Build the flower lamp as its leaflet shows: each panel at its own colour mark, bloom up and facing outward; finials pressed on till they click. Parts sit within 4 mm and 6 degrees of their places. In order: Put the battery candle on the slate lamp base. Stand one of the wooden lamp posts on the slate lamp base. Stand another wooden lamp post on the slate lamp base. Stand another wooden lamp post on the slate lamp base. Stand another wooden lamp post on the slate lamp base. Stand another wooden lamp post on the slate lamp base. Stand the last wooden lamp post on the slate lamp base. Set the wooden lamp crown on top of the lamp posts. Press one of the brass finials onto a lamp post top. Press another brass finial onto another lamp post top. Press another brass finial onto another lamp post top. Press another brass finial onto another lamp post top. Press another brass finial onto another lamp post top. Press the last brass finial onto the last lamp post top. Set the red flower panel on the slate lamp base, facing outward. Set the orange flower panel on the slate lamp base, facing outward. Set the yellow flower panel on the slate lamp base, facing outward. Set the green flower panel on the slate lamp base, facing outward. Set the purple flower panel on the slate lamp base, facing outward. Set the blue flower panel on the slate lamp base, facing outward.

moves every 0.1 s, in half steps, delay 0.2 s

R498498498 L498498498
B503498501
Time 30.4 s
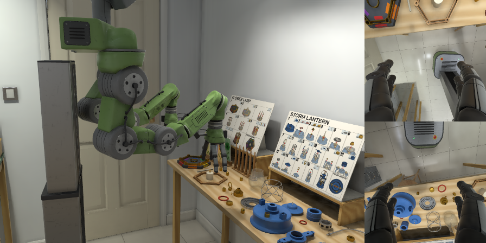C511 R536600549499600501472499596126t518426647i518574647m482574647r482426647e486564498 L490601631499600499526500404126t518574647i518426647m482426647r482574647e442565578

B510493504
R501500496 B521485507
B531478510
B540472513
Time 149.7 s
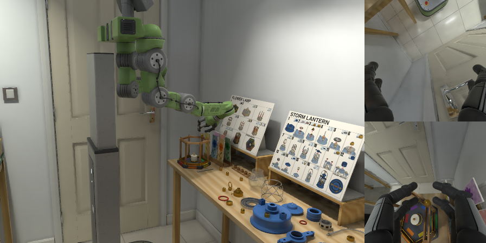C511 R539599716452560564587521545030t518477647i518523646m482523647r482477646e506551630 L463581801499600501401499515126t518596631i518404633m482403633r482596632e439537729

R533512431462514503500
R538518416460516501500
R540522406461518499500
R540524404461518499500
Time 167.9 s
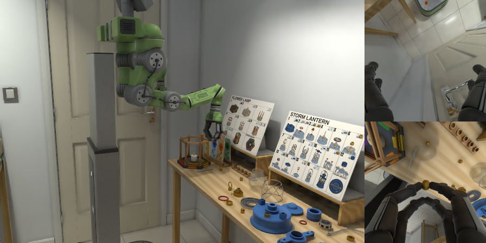C511 R546602659493598484588498453011t518488646i518515645m482505646r482494646e489547619 L463581800499600501401499515126t518596631i518404633m482403633r482596632e439537729

R457498603502470500500
R457498605502470502500
R457498605502470502500
R459498605502470500500
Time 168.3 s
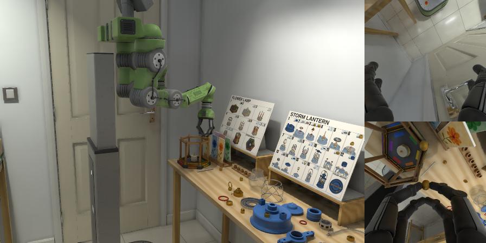C511 R537602681497598483597498474011t518488646i518515645m482505646r482494646e490545630 L463581800499600501401499515126t518596631i518404633m482403633r482596632e439537729

R459496603502472500500
R456496597504474501500
R452498588504472501500
R453502565504472499500
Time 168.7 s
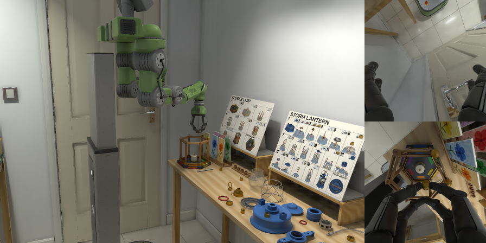C511 R528601704500598482600499495011t518488646i518515645m482505646r482494646e490542645 L463581801499600501401499515126t518596631i518404633m482403633r482596632e439537729

R456508540502476500500
R467520518502484500500
R477526506502492500500
R487518498502496500500
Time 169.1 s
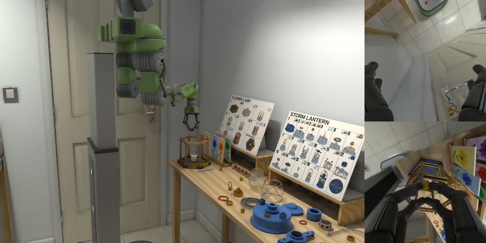C511 R519604715503598483599499512011t518488646i518515645m482505646r482494646e487542651 L463581801499600501401499515126t518596631i518404633m482403633r482596632e439537728

hold
R500500498
hold
hold
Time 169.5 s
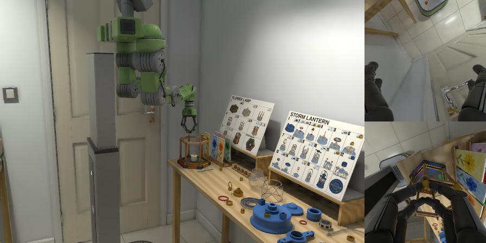C511 R517606715504599484599499514011t518488646i518515645m482505646r482494646e487543651 L463581800499600501401499515126t518596631i518404633m482403633r482596632e439537729

R497500494
R495500493
R497502494
R499506496
R500508498
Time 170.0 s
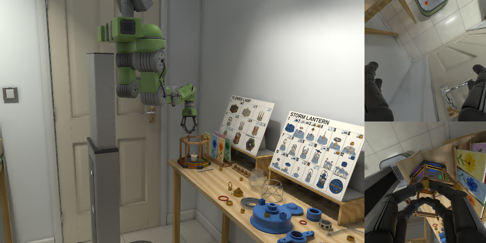C511 R517607715504599484599499514011t518488646i518515645m482505646r482494646e486544650 L463581801499600501401499515126t518596631i518404633m482403633r482596632e439537729

R498508498
R498506498
R499508496
R499508496
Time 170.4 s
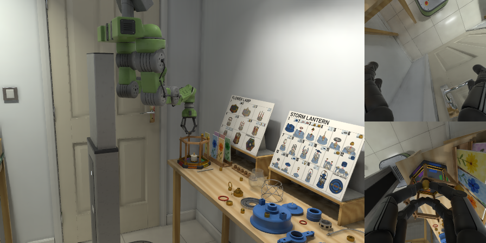C511 R517609715504599483599499514011t518488646i518515645m482505646r482494646e486545651 L463581801499600501401499515126t518596631i518404633m482403633r482596632e439537729

R499508496
R499506496
R497506496
R497506496
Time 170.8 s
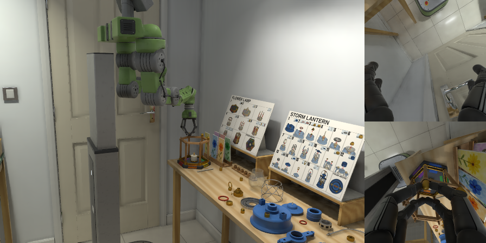C511 R517610715504599484599499514011t518488646i518515645m482505646r482494646e486545651 L463581800499600501401499515126t518596631i518404633m482403633r482596632e439537729

hold
hold
R499502496
hold
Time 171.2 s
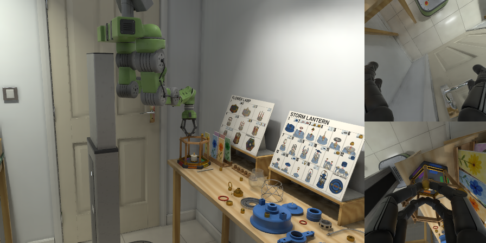C511 R517611715504599484599499514011t518488645i518515645m482505646r482494646e486546651 L463581801499600501401499515126t518596631i518404633m482403633r482596632e439537729

hold
R500498498500500500500
hold
R499500496
hold
R499498496
hold
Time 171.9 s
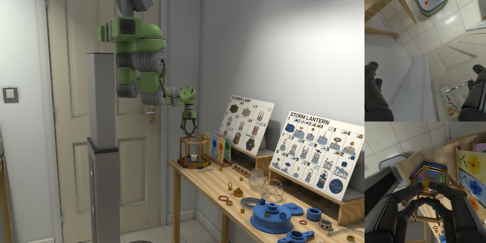C511 R517611715504599484599499514011t518488645i518515646m482505646r482494646e486545651 L463581801499600501401499515126t518596631i518404633m482403633r482596632e439537729

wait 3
Rt500505498i500492497m500491496r500509496
Rt500499500i500499500m500499500r500501500
Ri500501500m500501500r500499500
Rt500499500i500501500m500501500r500499500
Rt500498500i500502500m500502500r500498500
Rt500497500i500502500m500502500r500498500
Rt500491500i500509500m500512500r500487500
Rm500515500r500487500
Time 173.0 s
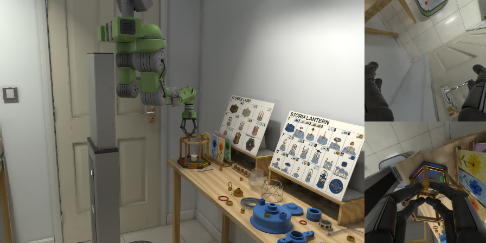C511 R517611715504599484599499514017t518485646i518518646m482508647r482491647e486545651 L463581801499600501401499515126t518596631i518404633m482403633r482596632e439537729

Rt500495501i500505501r500489500
Ri500500501
R499486496i500498500m500503500
R503466493
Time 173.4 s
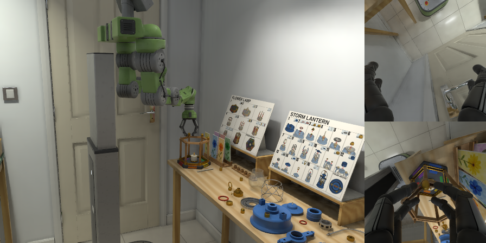C511 R517611715504599484599499514032t518477647i518525647m482522647r482478647e486545651 L463581801499600501401499515126t518596631i518404633m482403633r482596632e439537729

R508454486
R514456477500498500500
R530468460500496500500
R551480442498494500500
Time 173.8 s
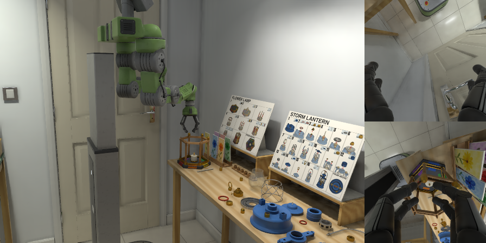C511 R519603712504599484599498515030t518477647i518523646m482523647r482477647e487542649 L463581801499600501401499515126t518596631i518404633m482403633r482596632e439537729

R567490429498494500500
R576498424
R580504423500496500500e524522465 Le500498502
R582508423500494500500
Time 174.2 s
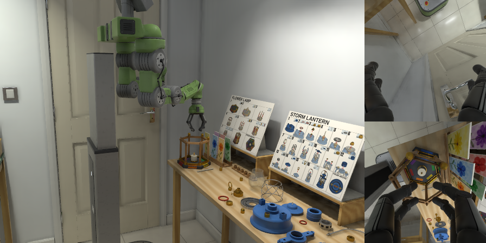C511 R532600699504599484598499518030t518477647i518523646m482523647r482477647e490544640 L463581800499600501401499515126t518596631i518404633m482403633r482596632e439537729

R582512421498492500500
R582514421498492498500
R576528426500494498500
R568550433500494498500
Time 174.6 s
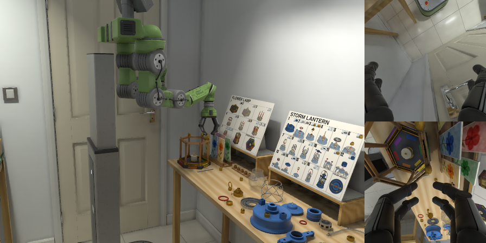C511 R549603683504599484597499523030t518477647i518523646m482523647r482477647e495548633 L463581801499600501401499515126t518596631i518404633m482403633r482596632e439537729

R552576446500492498500
R534598462500492498500
R522608474500494498500
R515606481500494498500
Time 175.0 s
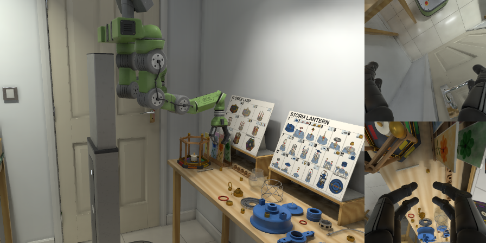C511 R561618672505599484596500528030t518477647i518523646m482523647r482477647e499555629 L463581800499600501401499515126t518596631i518404633m482403633r482596632e439537729

R510592486502494498500
R505570491
R501542496
R500518500
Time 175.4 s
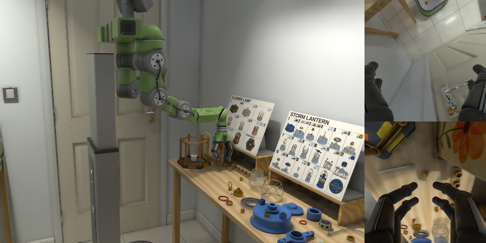C511 R564637669505599484595500531030t518477647i518523646m482523647r482477647e501561629 L463581801499600501401499515126t518596631i518404633m482403633r482596632e439537729

hold
hold
R498498498
R497506496
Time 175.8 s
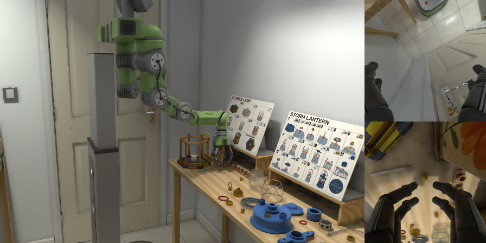C511 R564640669506599484595499531030t518477647i518523646m482523647r482477647e501562629 L463581800499600501401499515126t518596631i518404633m482403633r482596632e439537729

R497522494
R497532494
R499532494500498498500
R499528496
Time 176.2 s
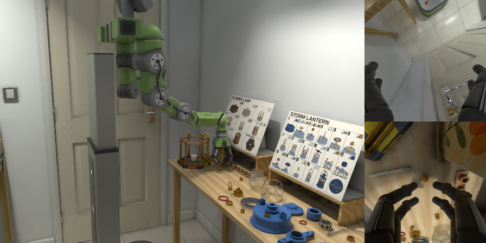C511 R563644668506599484595499531030t518477647i518523646m482523647r482477647e502563630 L463581801499600501401499515126t518596631i518404633m482403633r482596632e439537729

R497524496
R500516498
hold
hold
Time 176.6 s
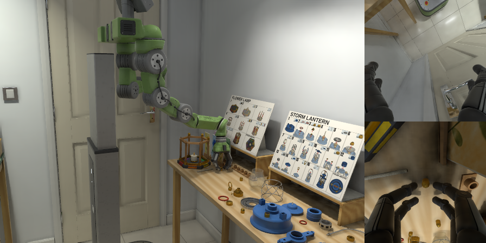C511 R564649668507598484595499532030t518477647i518523646m482523647r482477647e502564630 L463581801499600501401499515126t518596631i518404633m482403633r482596632e439537729

hold
R498498498
R500498500500502502500
hold
R500498500
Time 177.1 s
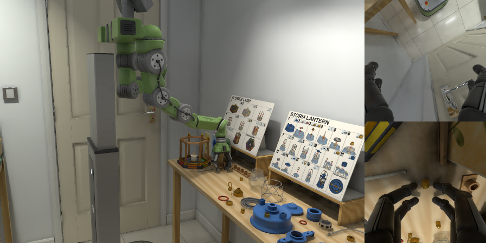C511 R564649668506599484595499532030t518477647i518523646m482523647r482477647e503564631 L463581800499600501401499515126t518596631i518404633m482403633r482596632e439537729

hold
hold
Rt500503500i500498500m500497500r500503500
Rt500505500i500496500m500495500r500505500
Rt500505500i500496500m500495500r500505500
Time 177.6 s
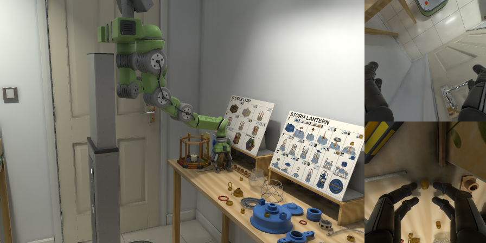C511 R564649669506599484595499531029t518478647i518523646m482522647r482478647e503563631 L463581801499600501401499515126t518596631i518404633m482403633r482596632e439537729

Rt500505500i500496500m500495500r500505500
Rt500505500i500496500m500495500r500505500
Rt500505500i500496500m500495500r500505500
Rt500505500i500496500m500495500r500505500
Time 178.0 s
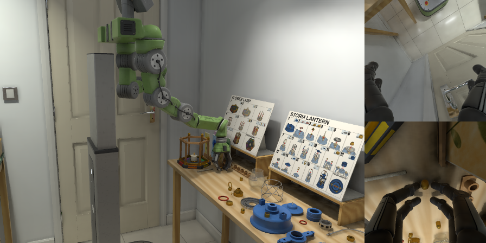C511 R564649669506599484595499531017t518485647i518518646m482516647r482484647e503563631 L463581801499600501401499515126t518596631i518404633m482403633r482596632e439537729

Rt500501500i500501500m500494500r500505500
Rm500494500r500505500
Rm500494500r500505500
Ri500499500m500494500r500505500
